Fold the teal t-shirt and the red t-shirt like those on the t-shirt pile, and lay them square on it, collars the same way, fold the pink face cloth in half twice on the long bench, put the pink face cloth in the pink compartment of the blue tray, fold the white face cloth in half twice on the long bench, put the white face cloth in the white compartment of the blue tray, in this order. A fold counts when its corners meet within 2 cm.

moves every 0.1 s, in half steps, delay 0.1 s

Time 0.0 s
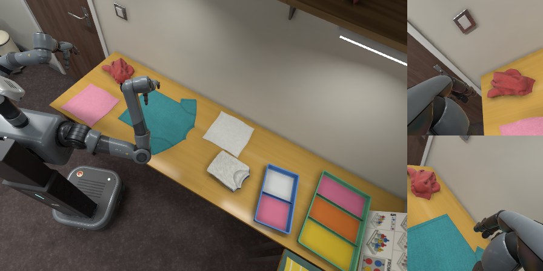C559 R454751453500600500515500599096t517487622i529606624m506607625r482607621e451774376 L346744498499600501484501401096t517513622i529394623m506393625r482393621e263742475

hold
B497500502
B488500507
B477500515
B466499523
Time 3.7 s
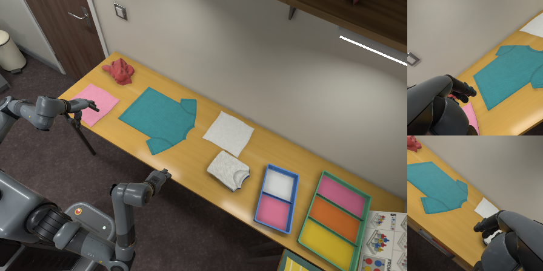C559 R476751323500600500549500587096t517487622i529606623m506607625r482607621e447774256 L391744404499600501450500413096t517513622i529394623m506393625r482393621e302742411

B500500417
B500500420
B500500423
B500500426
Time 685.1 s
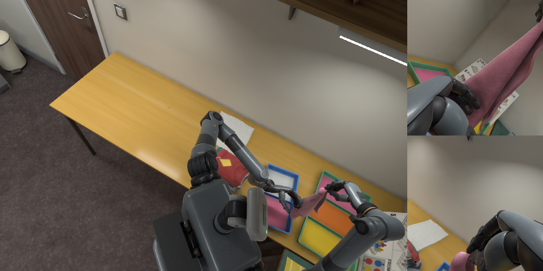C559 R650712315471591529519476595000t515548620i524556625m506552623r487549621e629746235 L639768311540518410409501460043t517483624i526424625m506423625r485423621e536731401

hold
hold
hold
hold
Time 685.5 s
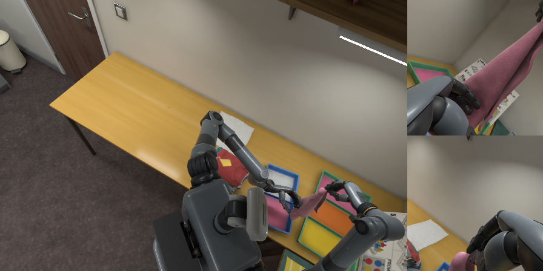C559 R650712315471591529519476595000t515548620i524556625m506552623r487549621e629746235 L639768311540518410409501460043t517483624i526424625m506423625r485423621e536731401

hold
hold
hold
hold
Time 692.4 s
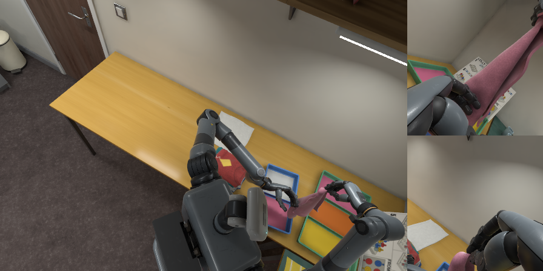C559 R650712315471591529519476595000t515548620i524556625m506552623r487549621e629746235 L634767312537518409407501463043t517483624i526424625m506423625r485423621e531730402

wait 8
R500500500499502498500 L501500502
R500500500499504498500 L502500506
R498500501500510500500 L502500510
R497498499500514500500 L502498512
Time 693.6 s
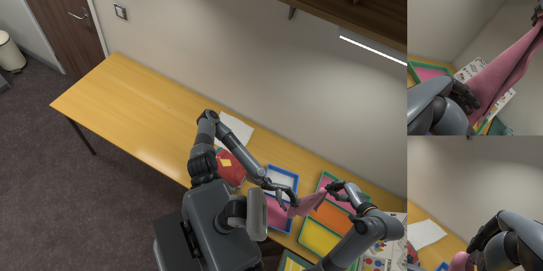C559 R650712315472591529520476595000t515548620i524556625m506552623r487549621e629746235 L634768313537518409407501463043t517483624i526424625m506423625r485423621e531730402

R499500498500516500500 L504500516
R499500498500518500500 L503500520
R500498500500522500500 L502500523
R498498501500526500500 L503500525
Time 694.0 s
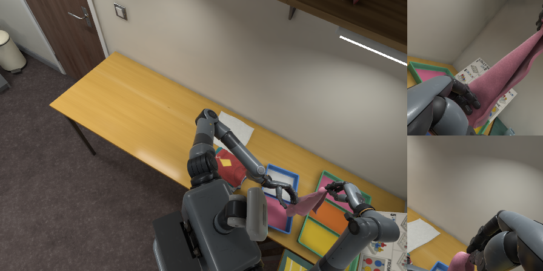C559 R650712315476591533531476592000t515548620i524556625m506552623r487549621e628747233 L635767316537518409407501463043t517483624i526424625m506423625r485423621e529730403

R496500499500526500500 L503500525
R497500497500526500500 L505500526
R497498499500528500500 L505500526
R497498499500528500500 L504500528
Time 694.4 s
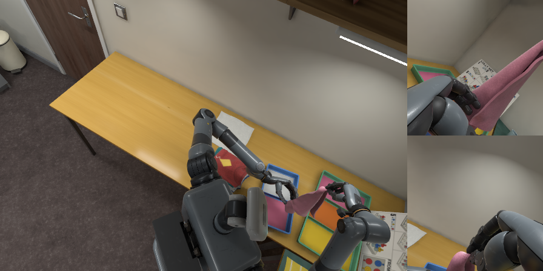C559 R650712315482591537548476584000t515548620i524556625m506552623r487549621e627749231 L636767321537518409407501463043t517483624i526424625m506423625r485423621e526730403

R498498501500526500500 L506498528
R498500501500526500500 L505498524
R498500501500524500500 L504500522
R497502499500522500500 L502502523
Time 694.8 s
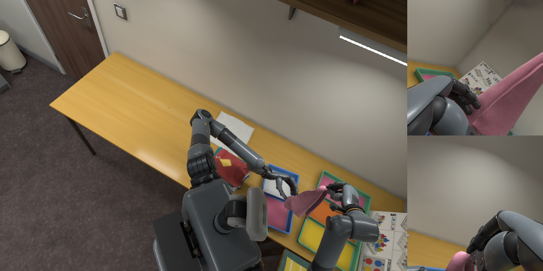C559 R650711315490591540564476572000t515548620i524556625m506552623r487549621e627749230 L637767327537518409407501463043t517483624i526424625m506423625r485423621e523731403

R497500499500518500500 L502500518
R497500499500514500500 L501500515
R498500501500510500500 L502500510
R500500500500506500500 L502500506
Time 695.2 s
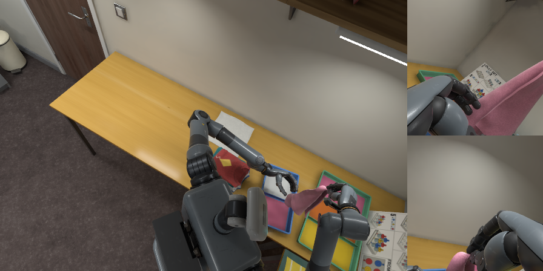C559 R649712315495591541574476563000t515548620i524556625m506553623r487549621e627749229 L637767331537518409407501463043t517483624i526424625m506423625r485423621e520732402

hold
hold
L500500500
R500498500500502500500
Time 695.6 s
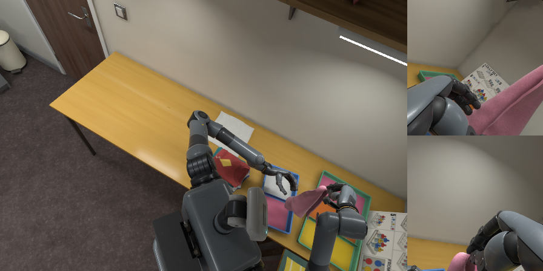C559 R649712315497591541575476561000t515548620i524556625m506553624r487549621e627749229 L638767332537518409407501463043t517483624i526424625m506423625r485423621e520733402

hold
hold
hold
hold
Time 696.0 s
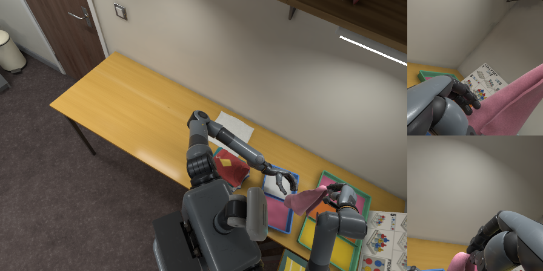C559 R650711315497591541576476560000t515548620i524556625m506553624r487549621e627749230 L638767332537518409407501463043t517483624i526424625m506423625r485423621e520733402

R497500499
L500500500
hold
R500500500
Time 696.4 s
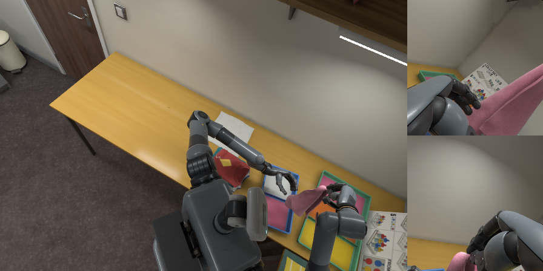C559 R649712315497591541576476560000t515548620i524556625m506553624r487549621e627749230 L638767332537518409407501463043t517483624i526424625m506423625r485423621e520733402

hold
hold
hold
hold
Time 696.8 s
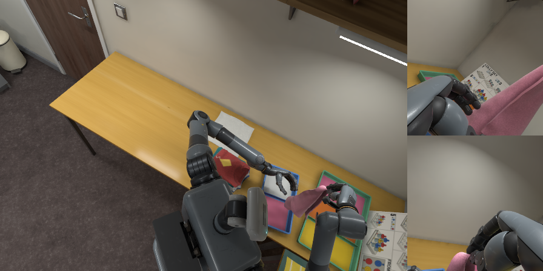C559 R649712315497591541576476560000t515548620i524556625m506553624r487549621e627749230 L638768332537518409407501463043t517483624i526424625m506423625r485423621e520733402

hold
hold
hold
hold
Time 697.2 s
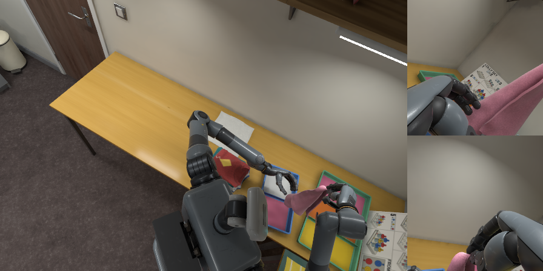C559 R649712315497591541576476560000t515548620i524556625m506553624r487549621e627749230 L638768332537518409407501463043t517483624i526424625m506423625r485423621e520733402

hold
hold
hold
hold
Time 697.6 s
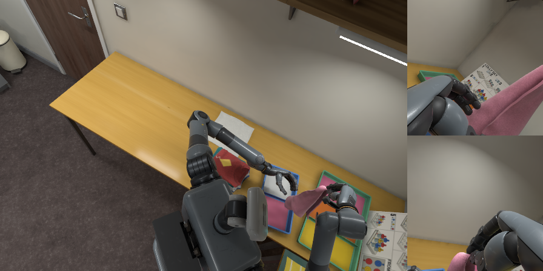C559 R649712315497591541576476560000t515548620i524556625m506553624r487549621e627749230 L638767332537518409407501463043t517483624i526424625m506423625r485423621e520733402

hold
hold
hold
hold
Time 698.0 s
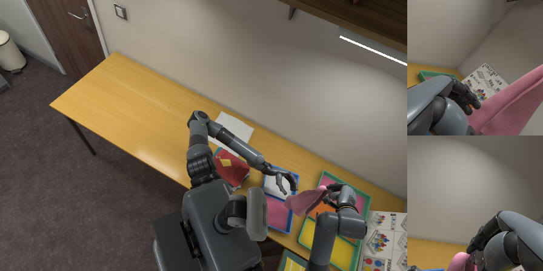C559 R649712315497591541576476560000t515548620i524556625m506553624r487549621e627749230 L638768332537518409407501463043t517483624i526424625m506423625r485423621e520733402

hold
hold
hold
hold
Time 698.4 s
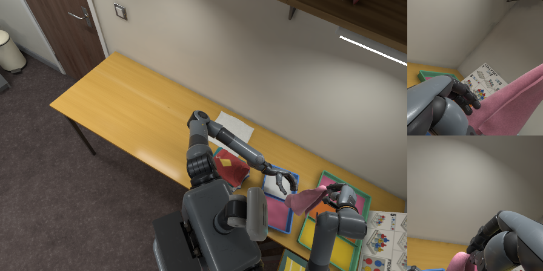C559 R649712315497591541576476560000t515548620i524556625m506553624r487549621e627749230 L638768332537518409407501463043t517483624i526424625m506423625r485423621e520733402

hold
hold
hold
hold
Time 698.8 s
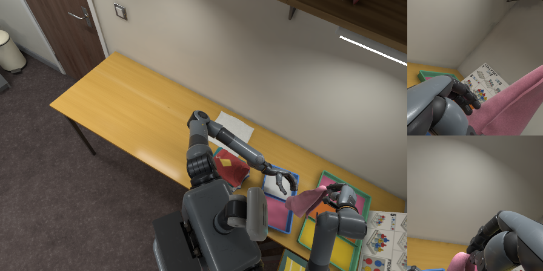C559 R649712315497591541576476560000t515548620i524556625m506553624r487549621e627749230 L638768332537518409407501463043t517483624i526424625m506423625r485423621e520733402

hold
hold
hold
hold
